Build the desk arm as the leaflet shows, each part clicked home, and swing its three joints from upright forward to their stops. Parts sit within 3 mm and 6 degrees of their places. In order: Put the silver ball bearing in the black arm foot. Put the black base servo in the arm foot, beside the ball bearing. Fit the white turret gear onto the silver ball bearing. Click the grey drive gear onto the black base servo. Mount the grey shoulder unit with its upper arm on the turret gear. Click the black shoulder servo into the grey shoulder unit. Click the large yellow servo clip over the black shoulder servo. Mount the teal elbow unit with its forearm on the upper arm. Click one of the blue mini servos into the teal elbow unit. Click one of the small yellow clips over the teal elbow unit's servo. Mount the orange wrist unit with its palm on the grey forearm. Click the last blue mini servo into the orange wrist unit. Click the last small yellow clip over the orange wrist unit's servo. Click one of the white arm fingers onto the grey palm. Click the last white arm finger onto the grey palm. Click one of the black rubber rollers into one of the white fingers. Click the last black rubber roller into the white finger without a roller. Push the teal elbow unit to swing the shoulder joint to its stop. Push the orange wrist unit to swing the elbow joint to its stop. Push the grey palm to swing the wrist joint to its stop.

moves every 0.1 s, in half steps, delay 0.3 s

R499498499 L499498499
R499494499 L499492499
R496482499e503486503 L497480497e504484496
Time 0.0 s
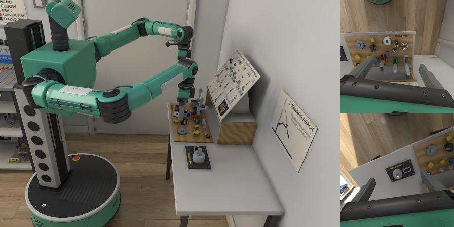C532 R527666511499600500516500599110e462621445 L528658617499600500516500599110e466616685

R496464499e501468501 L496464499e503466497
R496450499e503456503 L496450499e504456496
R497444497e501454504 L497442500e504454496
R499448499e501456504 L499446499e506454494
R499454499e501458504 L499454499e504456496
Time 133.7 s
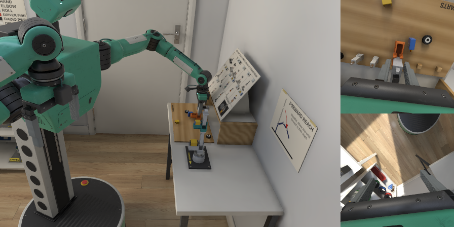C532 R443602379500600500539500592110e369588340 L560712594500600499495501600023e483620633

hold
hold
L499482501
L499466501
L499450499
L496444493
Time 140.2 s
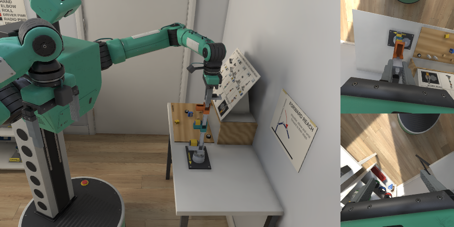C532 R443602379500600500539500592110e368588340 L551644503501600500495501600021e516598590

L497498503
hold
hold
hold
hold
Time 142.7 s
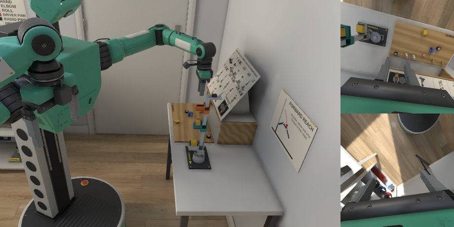C532 R443602379500600500539500592110e369588340 L550660549501600499490501600034e495609622

L495586592500498500500
L494586593500496500500
L494586593
L495588592503498500500
L495586589501498499500
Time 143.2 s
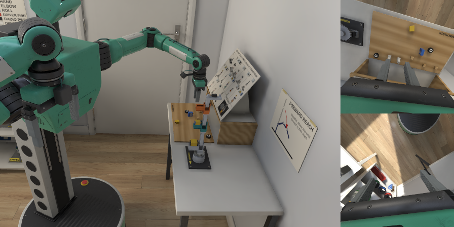C532 R443602379500600500539500592110e369588340 L549683574500600499488501599034e481617634

L495580581500498500500
L495570569500498500500
L497556545
L497542523501498499500
L497520506
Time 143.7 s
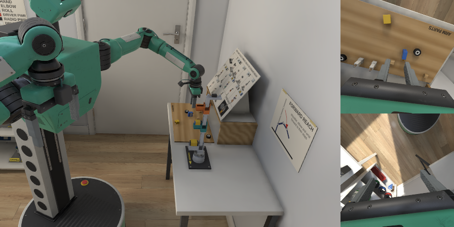C532 R443602379500600500539500592110e369588340 L549706597499600499485501599034e472620639

L497504500
hold
hold
hold
L499498499
L500498497
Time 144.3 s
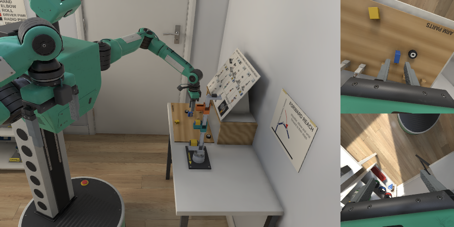C532 R443602379500600500539500592110e369588340 L549714602500600499484500599034e472621639

hold
L499496499
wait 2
Re499492499 L494516500500500500492e513490493
L492534500
L493538499
L494532500
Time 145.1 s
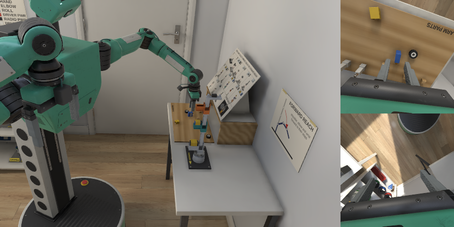C532 R443602379500600500539500592110e369588340 L549714601500600499484500599034e473621639

L497514500
hold
hold
L499496499500500500474
hold
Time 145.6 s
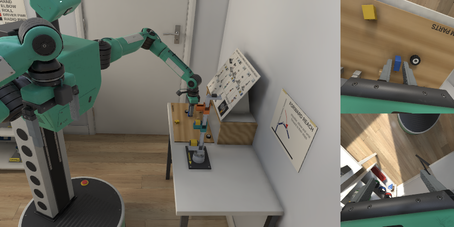C532 R443602379500600500539500592110e368587340 L548722601500600500484500599026e476620637

L500498500
hold
hold
L497498500
hold
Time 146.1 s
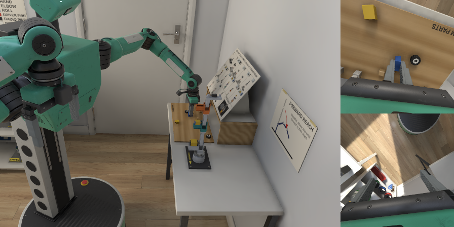C532 R443602379500600500539500592110e368587340 L548722601500600499484500599013e476620637

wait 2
L499478499
L497458497
L496440487
L496432473
L496430450497500500500
L493432431496502501500
L492428415
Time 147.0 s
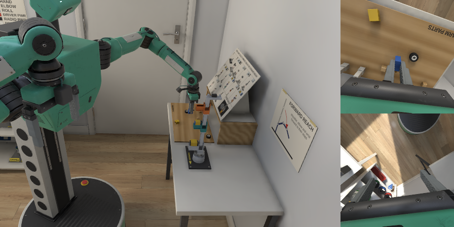C532 R443602379500600500539500592110e368587340 L547715600500600499484501599013e473619639

L492424407497502500500
L491420402496504499500
L489420404494504500500
L489420404494504500500
L491422402
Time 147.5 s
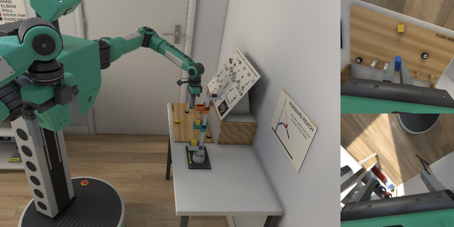C532 R443602379500600500539500592110e368587340 L546696582500600497485503599013e474618638

Re503500500 L491422402496502499500e553482465
L489422401494504500500e553478462
L489422401494504500500e557476452
L489426401
L491424400496502499500
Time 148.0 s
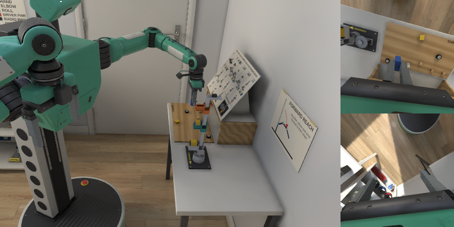C532 R443602379500600500539500592110e368587340 L544675555500600494489506599013e485615632

L489426398494504500500
L489428398494504500500
L489432398494504500500
L489438401e550466428
L491448414497502500500e543466430
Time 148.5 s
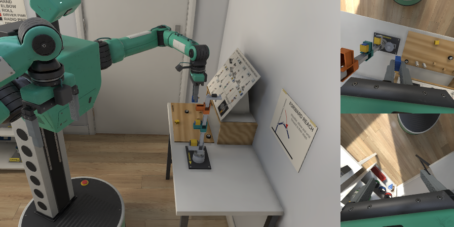C532 R443602379500600500539500592110e368588340 L541655529500599490492510599013e500609618

L498466438497502500500e529478449
L506488463497502500500e517492469
L518508485
L525516497
L517514503
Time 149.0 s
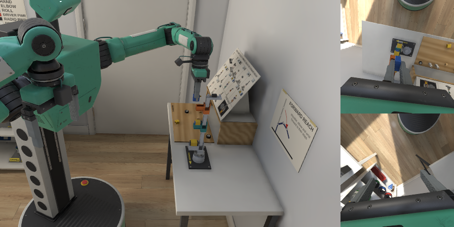C532 R443602378500600500539500592110e368587340 L539640505500599487494513599013e512601600

L506504503499500499500
hold
hold
hold
hold
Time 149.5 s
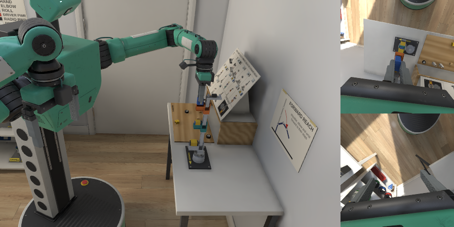C532 R443602379500600500539500592110e368587340 L543643503500599486495514599013e513601597

L499498504
hold
hold
hold
L501502501
L504508501
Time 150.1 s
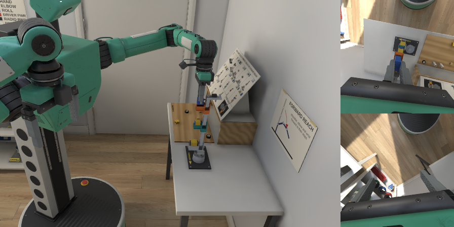C532 R443602379500600500539500592110e368587340 L543643503500599486495514599013e513602598

L503508500
L501504501
L500502506
L499502510
L499502510
hold
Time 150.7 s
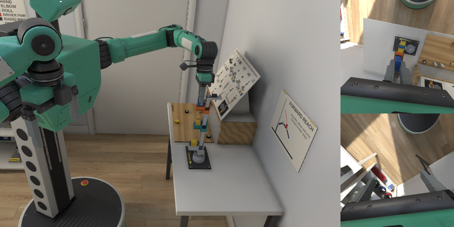C532 R443602379500600500539500592110e368587340 L544644503500599486495514599013e513602598

L500504506503500500500
L500506503507500499500
L500508500518500502500
L499506499527500502500
L499504499521500502500
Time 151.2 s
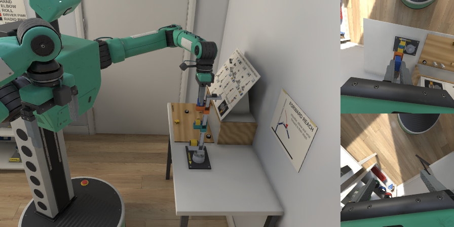C532 R442602378500600500539500592110e368587340 L544645503500599485495515599013e513603599

hold
L497498503501500499500
hold
hold
L497506503
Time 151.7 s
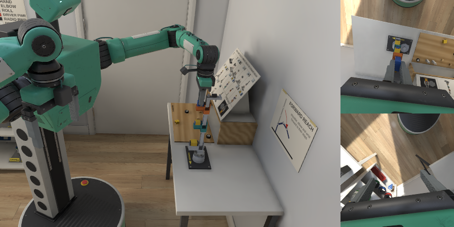C532 R443602378500600500539500592110e368587340 L544646503499600500495500600013e516600591

L497516503
L497520503
L499518501
L500520503
L500524503
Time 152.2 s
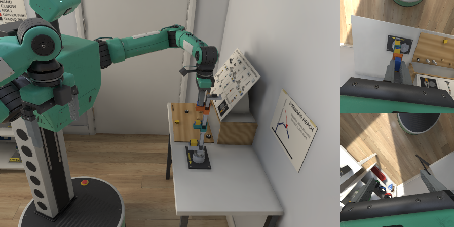C532 R443602379500600500539500592110e368587340 L544648503500600500495500600013e516601591

hold
L500520503
L500508503
L500496503
L499492504
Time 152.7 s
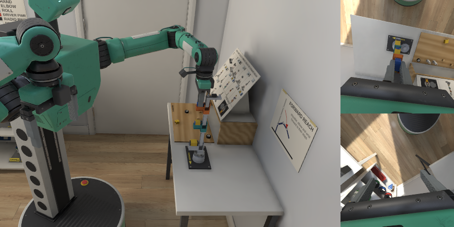C532 R442602378500600500539500592110e368587340 L544649502500600500495500600013e516602591

L497492503e499488499
Le500492497
hold
hold
L499496501500500500513
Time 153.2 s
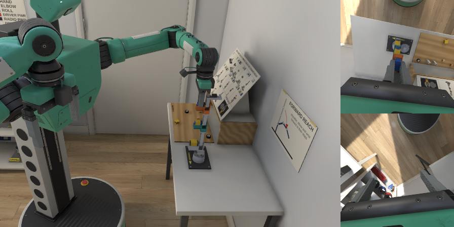C532 R443602379500600500539500592110e368587340 L544649503499600500495500600013e516601591

L499498501
hold
hold
hold
hold
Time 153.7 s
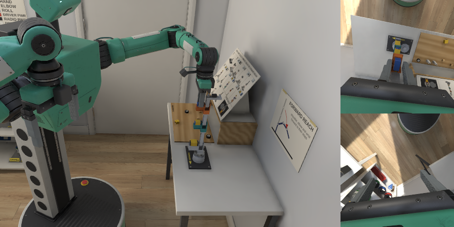C532 R442602379500600500539500592110e368587340 L544648503500600500495500600026e516601591

hold
L497480503500500500507
L497460503
L497444503
L496444507
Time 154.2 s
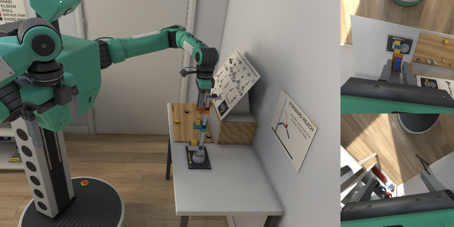C532 R443602379500600500539500592110e368587340 L544648503499600500495500600026e516601591

L493468527500496500500
L490498549500494500500e480498539
L484530575500492500500
L478552592500490500500
L475566597500488500500
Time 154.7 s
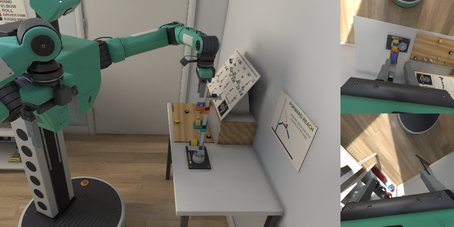C532 R442602378500600500539500592110e368587340 L543638506499600500493500600033e515598593

L475574595500488500500
L478580592500490500500
L480582588500490500500
L480584585500490500500
L480586585500490500500
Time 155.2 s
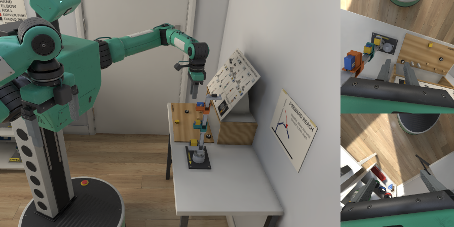C532 R443602379500600500539500592110e368587340 L538654530500600500484500599033e503605613

L478588583500490500500
L480588582500490500500
L481588580500490500500
L481588578500492500500
L478590578500492500500
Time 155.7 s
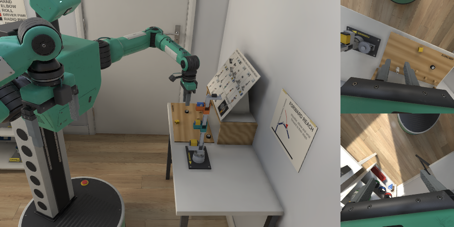C532 R443602379500600500539500592110e368587340 L533678553500600499474500597033e486615631

L480590576501490499500
L483584571501492499500
L485574559500494500500
L490558538
L493542516500498500500
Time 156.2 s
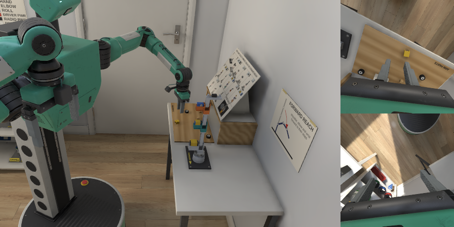C532 R443602379500600500539500592110e368587340 L528702573500600500466500594033e471618640

L497520503
L499504499
hold
hold
hold
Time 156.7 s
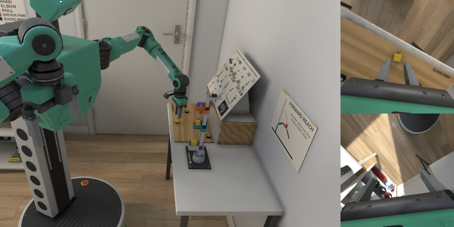C532 R443602379500600500539500592110e368587340 L527714580499600499464500593033e469619641

hold
hold
L499498499
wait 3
L499512501
L497528503
L497542503
L497548503
L499540501
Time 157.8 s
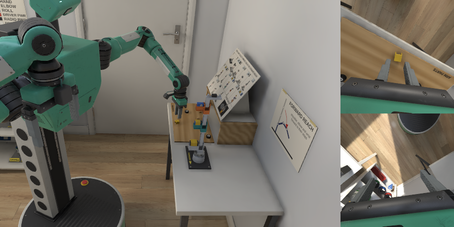C532 R443602379500600500539500592110e368587340 L527715580499600499464500593033e470619641

L499524501
L497510500
hold
hold
hold
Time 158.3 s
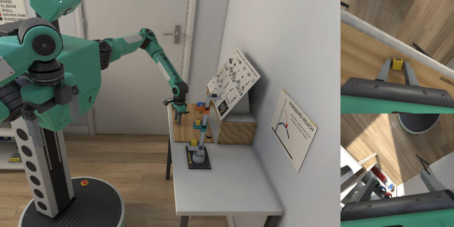C532 R443602379500600500539500592110e368587340 L527726580499600500464500593033e474621638

L499498499500500500467
hold
hold
L499498501
hold
hold
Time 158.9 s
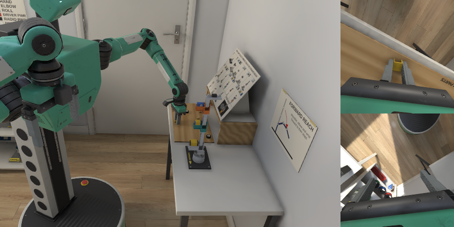C532 R443602379500600500539500592110e368587340 L527726580499600500464500593020e474621638

hold
L499478499
L500458497
L500438489501502501500
L503428480
L507424459503504500500
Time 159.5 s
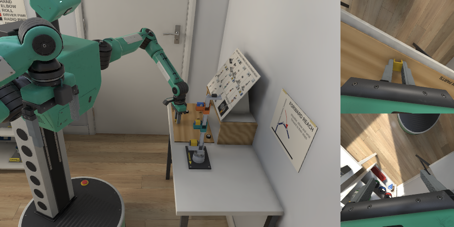C532 R443602379500600500539500592110e368587340 L527723580499600499464500593020e473621639

L510424442503506500500
L515418429504508501500
L517412424503510503500
L516408419503510503500
L516408419504508501500e565490458
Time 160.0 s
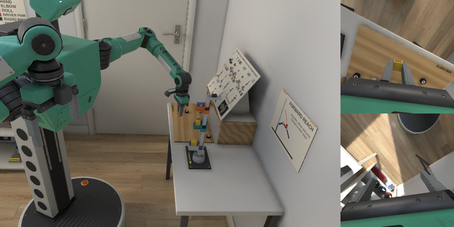C532 R443602379500600500539500592110e368587340 L529704570499600502467498594020e473619639

L516408419504508501500e568484452
L516408419504510501500e570482445
L516410419504510501500e568480438
L517410418503510500500e567474434
L517412418503510500500e566470427
